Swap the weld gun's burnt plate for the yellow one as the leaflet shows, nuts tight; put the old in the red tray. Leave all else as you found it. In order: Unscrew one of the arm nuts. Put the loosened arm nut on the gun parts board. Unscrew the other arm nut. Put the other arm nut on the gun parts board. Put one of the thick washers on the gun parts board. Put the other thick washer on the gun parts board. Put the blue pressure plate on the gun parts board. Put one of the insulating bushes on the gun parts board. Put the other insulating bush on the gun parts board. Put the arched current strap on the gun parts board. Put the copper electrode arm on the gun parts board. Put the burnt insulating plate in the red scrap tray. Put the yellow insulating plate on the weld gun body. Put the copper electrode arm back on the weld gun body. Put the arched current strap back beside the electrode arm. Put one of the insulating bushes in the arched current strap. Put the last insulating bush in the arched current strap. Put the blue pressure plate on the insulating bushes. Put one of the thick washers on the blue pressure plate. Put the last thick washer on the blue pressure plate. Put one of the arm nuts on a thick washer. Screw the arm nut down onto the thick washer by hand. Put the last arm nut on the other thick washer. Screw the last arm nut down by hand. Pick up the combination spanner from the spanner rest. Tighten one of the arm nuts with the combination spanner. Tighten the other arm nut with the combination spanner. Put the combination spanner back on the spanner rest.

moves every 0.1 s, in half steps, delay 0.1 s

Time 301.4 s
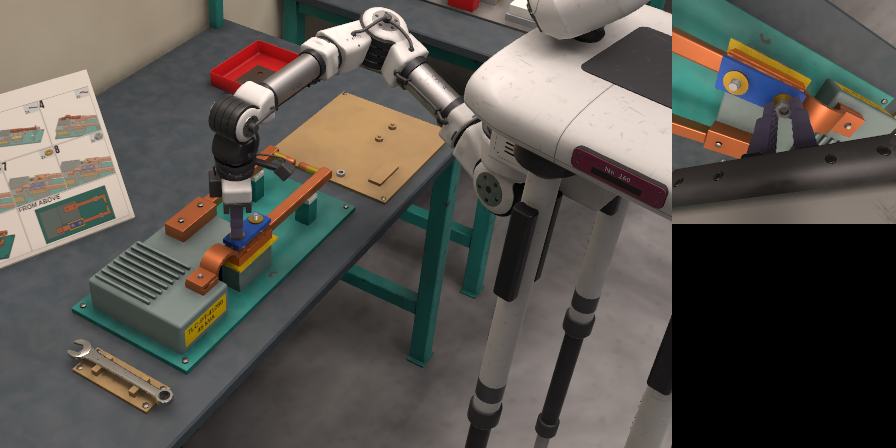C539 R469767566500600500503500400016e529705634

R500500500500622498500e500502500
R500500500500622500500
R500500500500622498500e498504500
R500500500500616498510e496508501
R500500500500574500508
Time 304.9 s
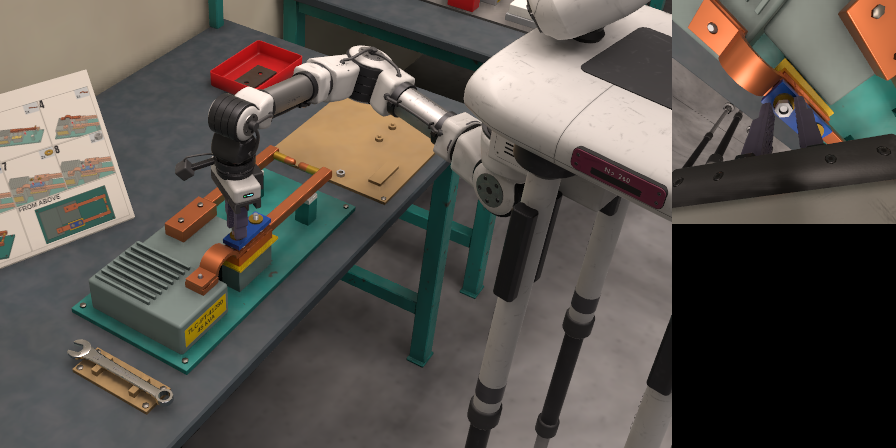C539 R469766566500600500445501583024e524725635

R500500500500470502500
hold
R500500500500500500500
hold
R500500500500508500500
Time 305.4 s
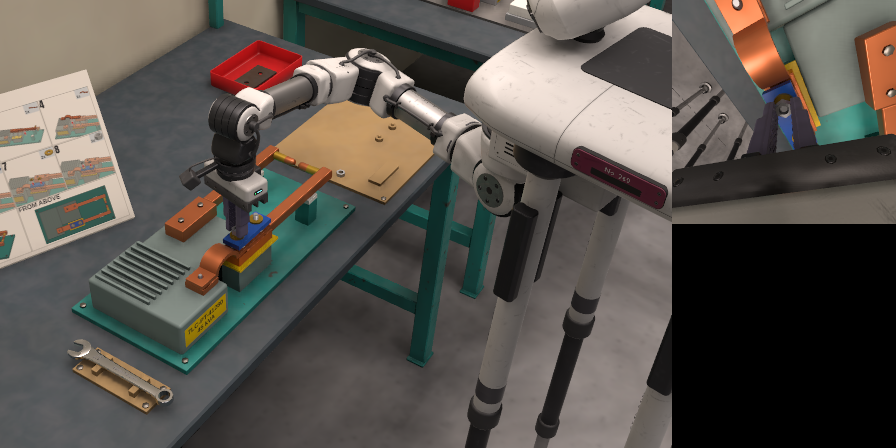C539 R469766566500600500428500569016e524726635

R500500500500548500500
R500500500500594500500
R500500500500618500500
R500500500500622498500
R500500500500622498500
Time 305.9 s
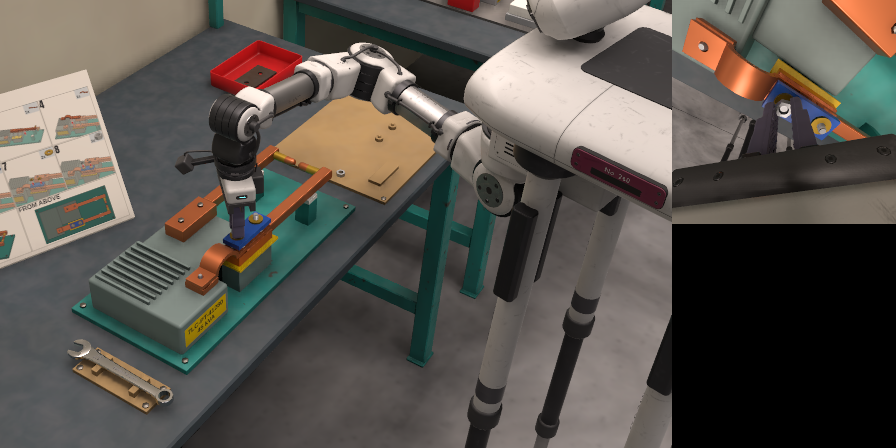C539 R469766566500600500485500599016e524723635

R500500500500622498500
R500500500500622500500
R500500502500622500500
R500500502500624500500
R500500502500624498500
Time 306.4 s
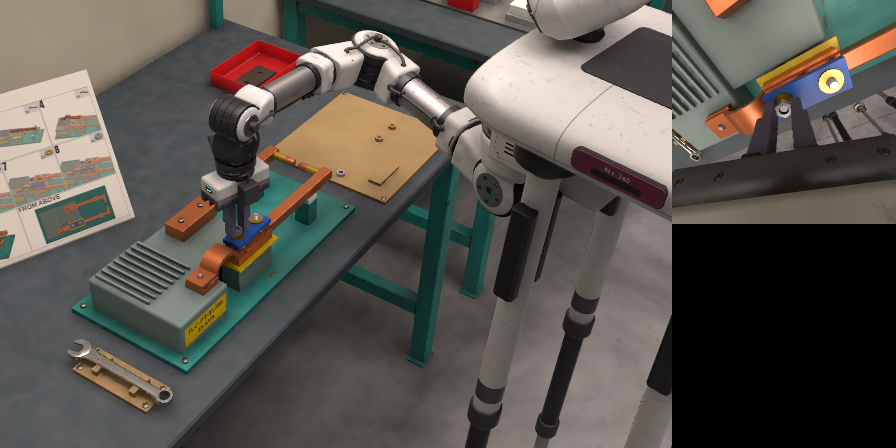C539 R469766566500600500580500560016e526717635

R500500500500622498500
R500500500500622500500
R500500500500622500500e505476497
R500500502500622500500
R500500502500622500500
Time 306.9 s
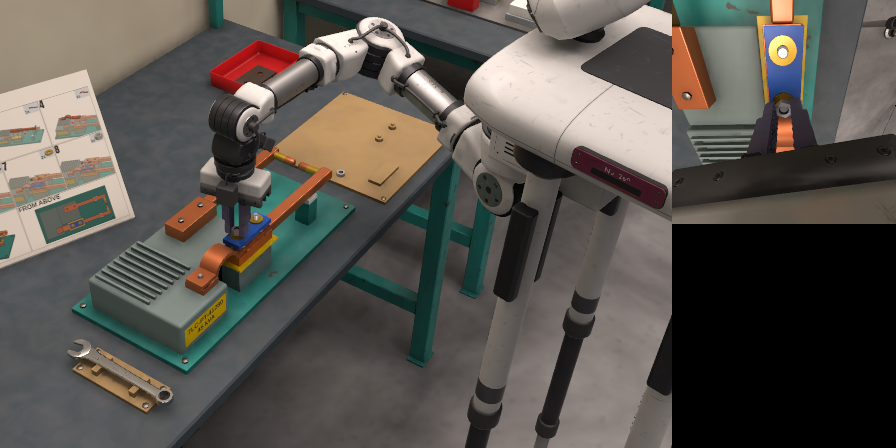C539 R469767566500600500590500456016e528710635

R500498502500624498500
R500500500500624498500e501490496
R500500500500622498500e500500500
R500498500500622498500e500496498
R500500500500622498500e498504500
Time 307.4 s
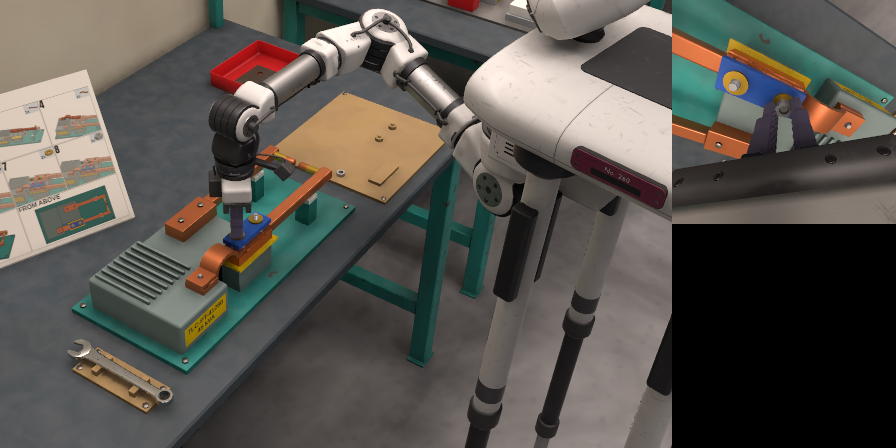C539 R469767566500600500503500400016e529706634

R500498500500622500500
R500500500500622498500e498502499
R500500500500622498500e498506500
R500498500500614498510
R500498500500574500508
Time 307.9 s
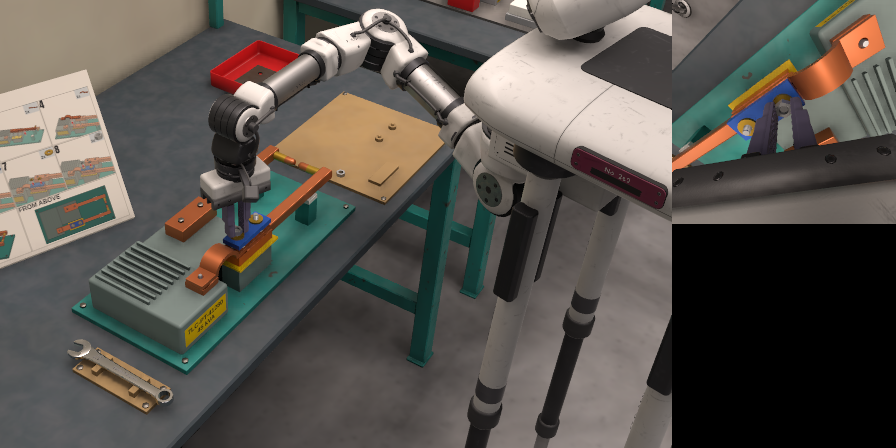C539 R469767566500600500413500451016e529706634

R500498500500530500500
hold
hold
hold
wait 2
R500502500500452500500
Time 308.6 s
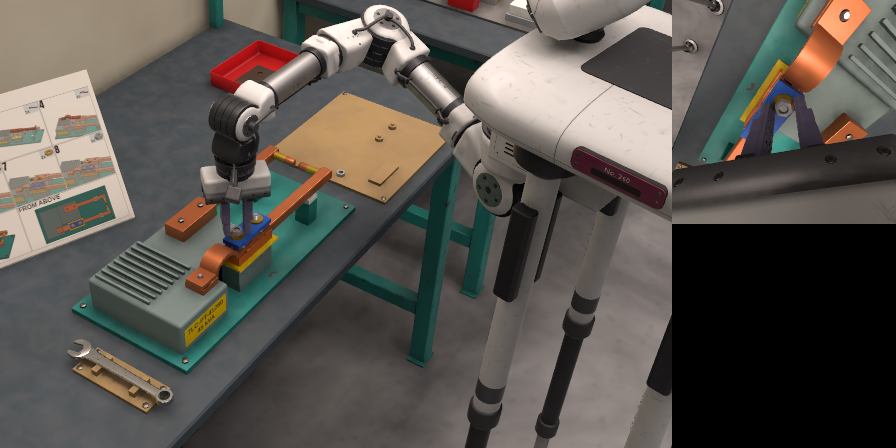C539 R469766566500600500404500472024e529704633

R500502500500404500500
R500500500500380500500
R500500500500378502500e489538507
R500500500500378502500
R500502500500378502500
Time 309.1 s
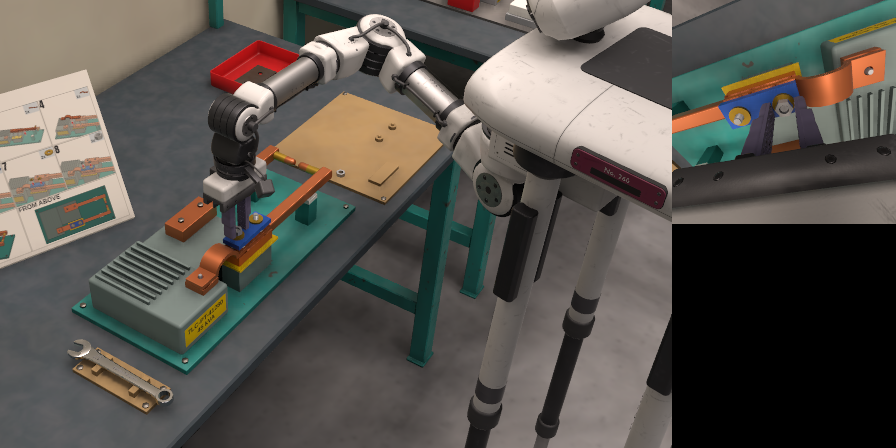C539 R469766566500600500450500414024e528710635

R500500500500376500500
R500500500500376500500
R500500500500378500500
R500502500500378502500
R500502500500378502500
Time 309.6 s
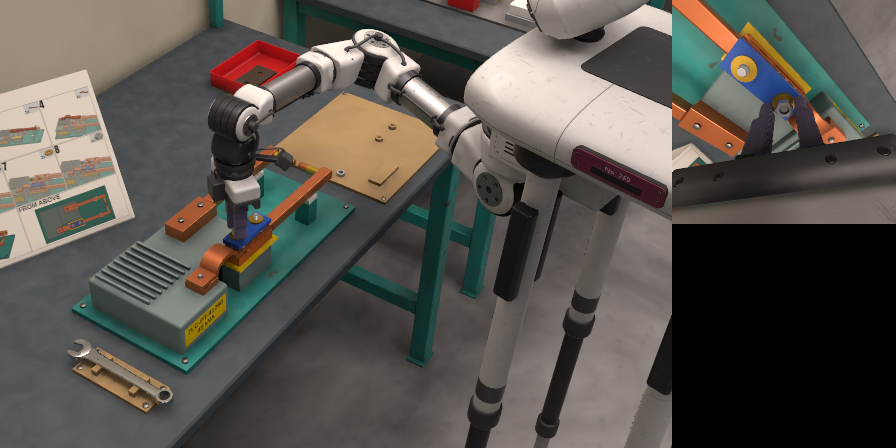C539 R469766566500600500554499416024e526717635

R500500500500378500500
R500500500500378500500
R500500502500378500500
R500500500500378502500e502492500
R500500500500378502500
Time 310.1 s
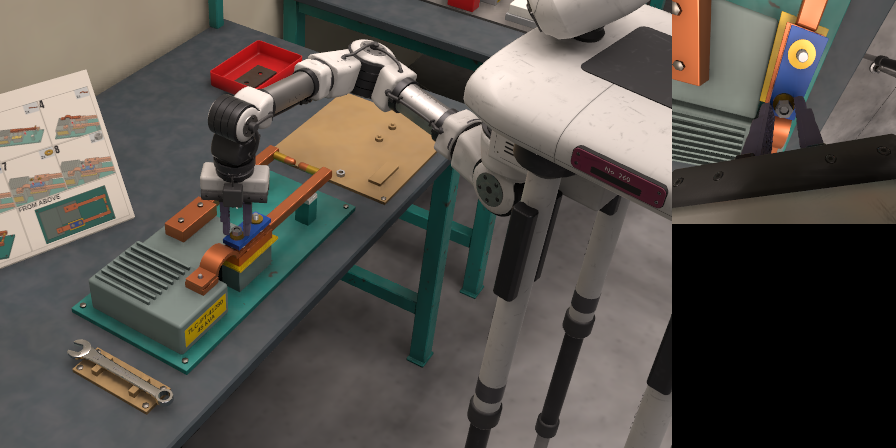C539 R469767566500600500600500508024e525722635

R500498500500376500500
R500500500500376500500
R500500500500378500500e502488500
R500500500500378500500
R500500500500378500500
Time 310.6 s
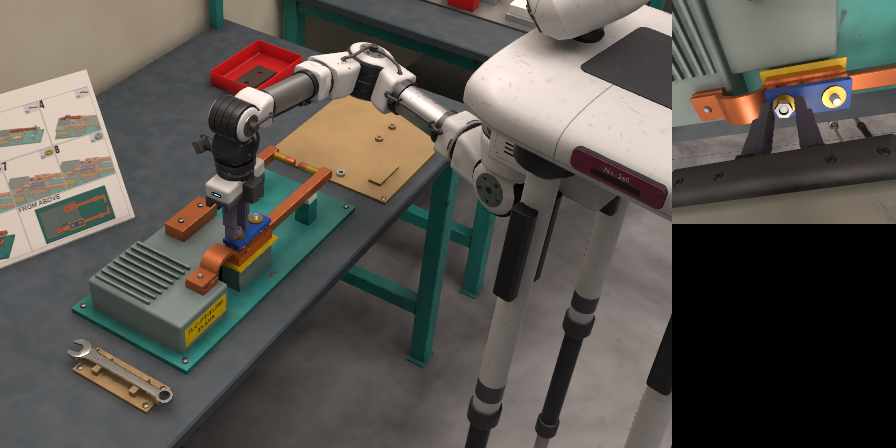C539 R469767566500600500538500592024e525722635

R500502500500378500500
R500500500500378500500
R500500500500386502476
R500500500500426500500
R500500500500470500500
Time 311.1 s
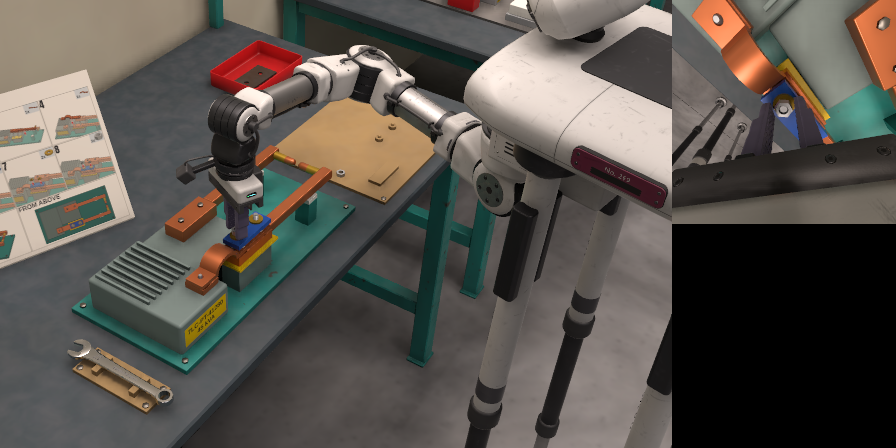C539 R469767566500600500438500578024e524725635

hold
R500500500
hold
R500500500500508500500
R500500500500548500500
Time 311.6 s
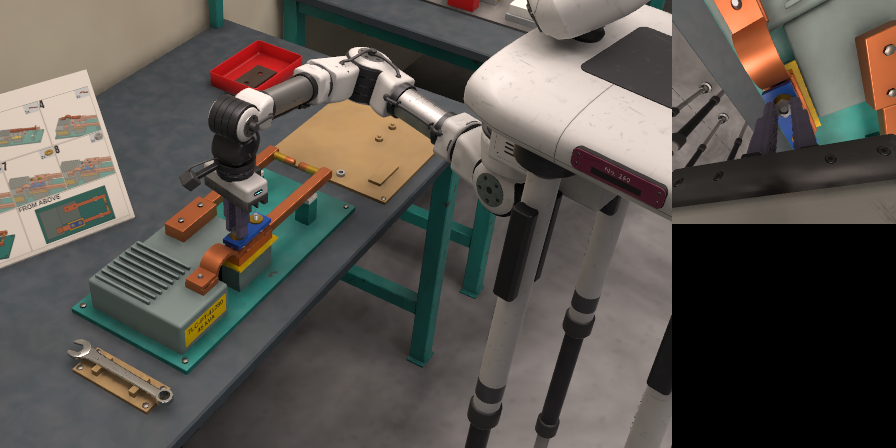C539 R469767566500600500428500569016e524725635

R500500500500594500500
R500500500500618500500
R500500500500622500500
R500500500500622500500
R498500500500622498500
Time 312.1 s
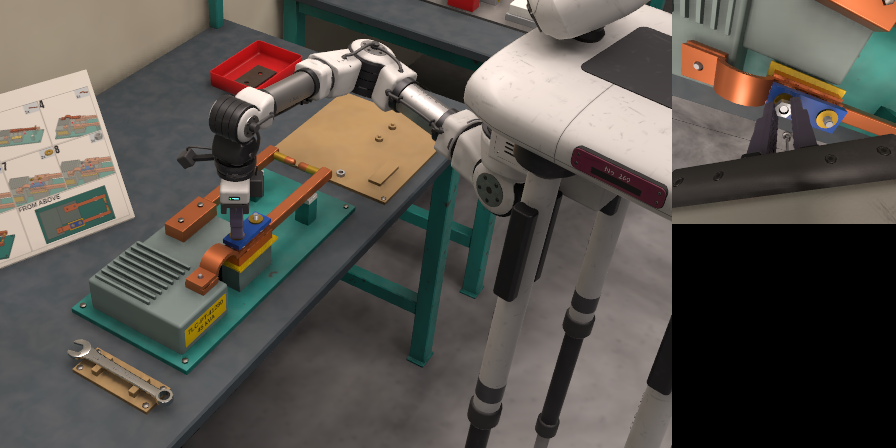C539 R469767566500600500506500600016e525722635

R498500500500622498500
R499500502500622500500
R499500502500622500500
R499500502500624500500
R499500502500624500500
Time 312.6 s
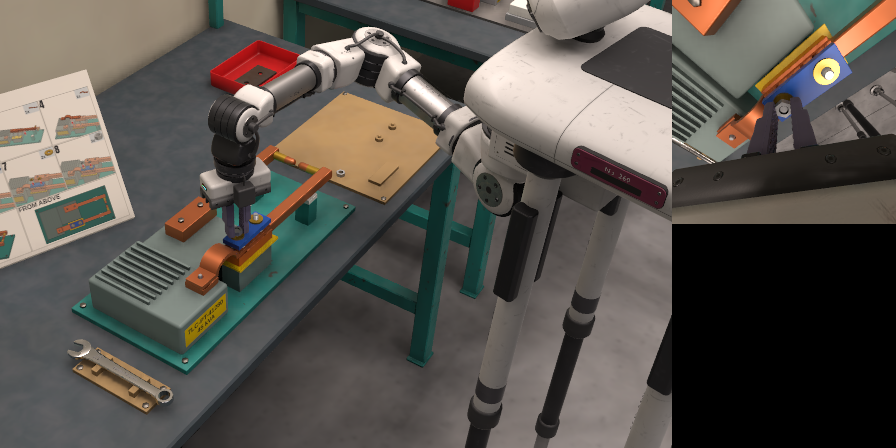C539 R469767565500600500591500541016e526715635

R499498502500622500500
R499498502502622500500
R500498502502622500500
R500498502500624500500
R500498502500624500500e504490499
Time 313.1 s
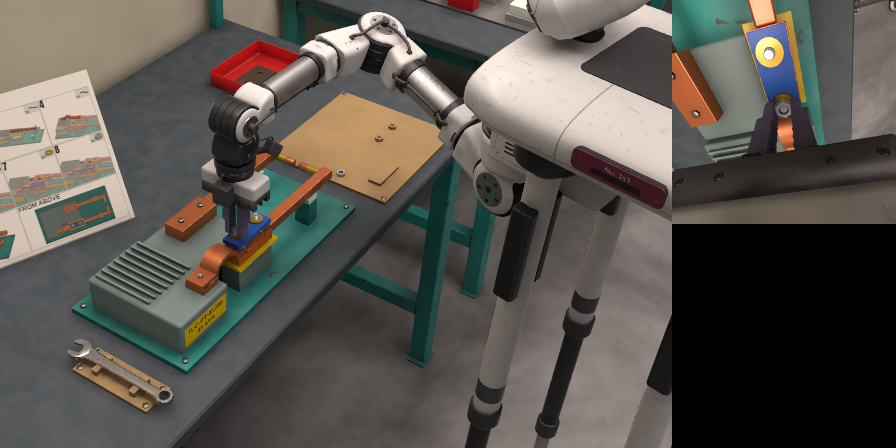C539 R469767565500600500578500438016e528707634

R500498502500622498500e498504500
R500498502500622498500
R500498502500622498500e500498498
R500498500500622500500e500502500
R500498500500622498500e502496500
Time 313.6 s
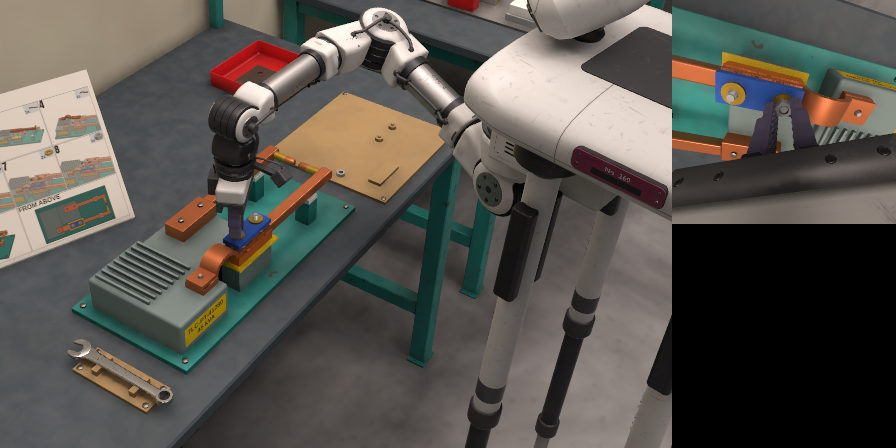C539 R469767566500600500481500402016e529705634

R500498500500622498500e498502500
R500498500500622498500
R500498500500616500510e500496498
R500498500500576500508
hold
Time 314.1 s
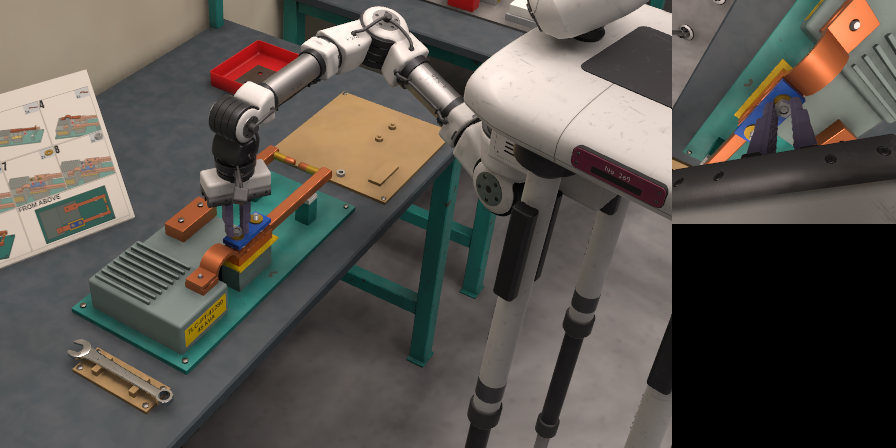C539 R469767566500600500406500467016e529705634

hold
hold
hold
R500502500500492500500
R500502500500452500500
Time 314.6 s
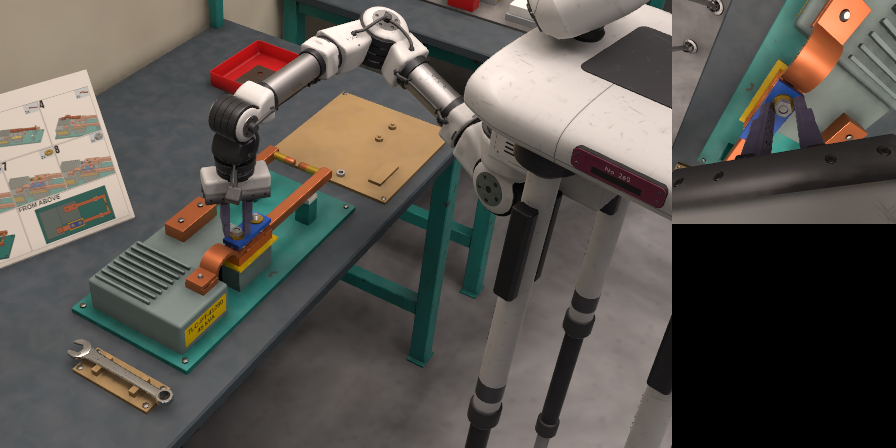C539 R469767566500600500404500471024e529705634

R500500500500408500500e494532508
R500500500500384500500
R500500500502378500500
R500500500502376501500
R502500500500376500500
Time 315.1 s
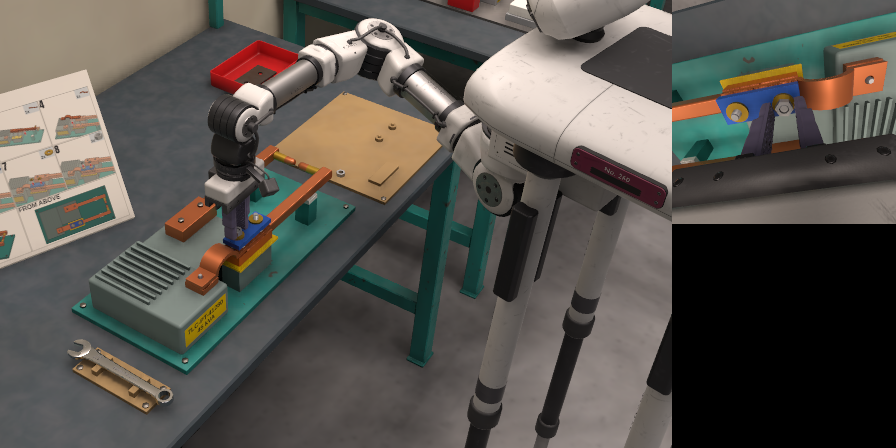C539 R469767566500600500459500409024e527711635

R502502500500378500500
R500502500500378500500
R500500500500378500500
R500500500498378500500
R500500500500378500500
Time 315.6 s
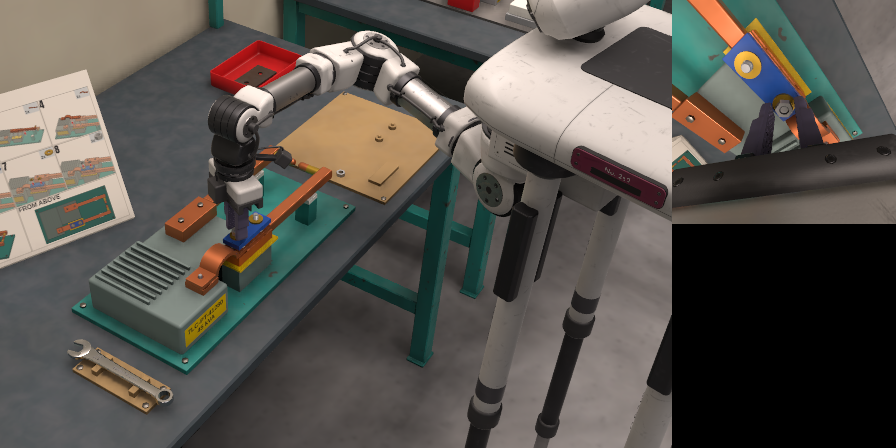C539 R469767566500600500562500422024e526717635

R500500500500378502500
R500500500500378502500e494528499
R500500500500378500500e498510500
R500500500500376500500e502488500
R500500500500376500500
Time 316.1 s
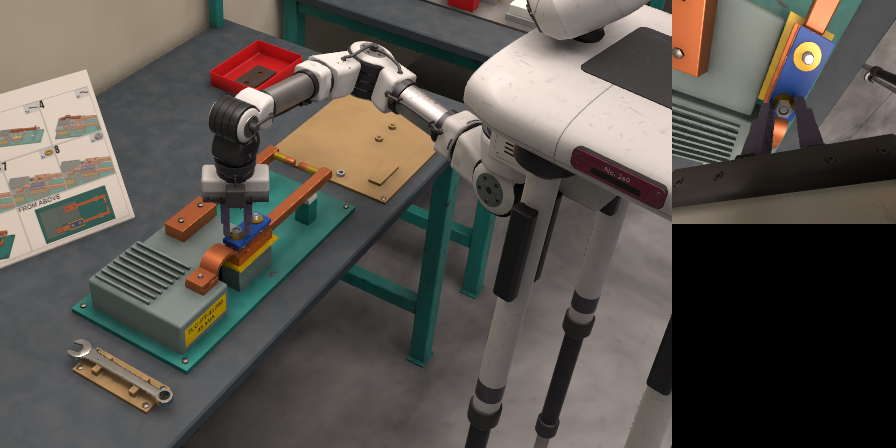C539 R469767566500600500598500519024e525723635

R500500500500378500500
R500502500500378500500
R500500500500378500500e505490503
R500500500500378500500
R500498500500378500500
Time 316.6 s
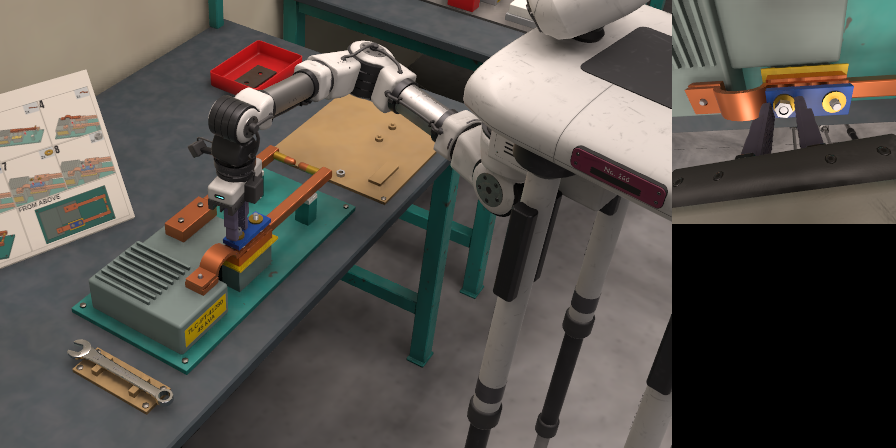C539 R469767566500600500528500596024e525722635

R500502500500378500500
R500500500500378500500
R500500500500384500476
R500500500500426500500
R500500500500470500500
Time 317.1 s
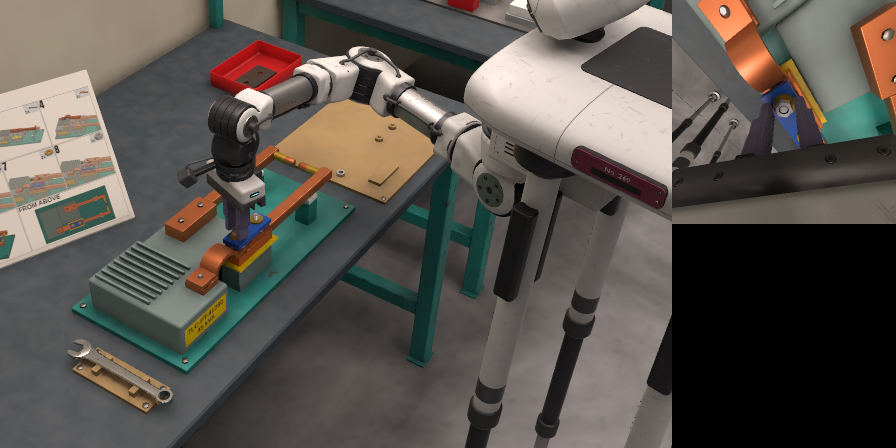C539 R469767566501600500431500573024e524725635

hold
R500500500
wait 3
R500500500500548500500
R500500500500598500500
R500500500500622500500
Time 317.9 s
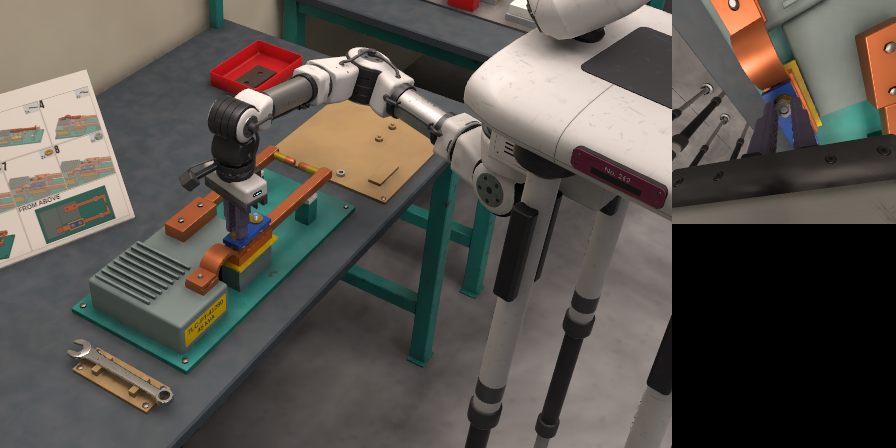C539 R469767566500600500436500577016e524725635

R500500500500622500500
R498500500500622500500
R498500500500622500500
R498500500500622500500
R499500502500622500500
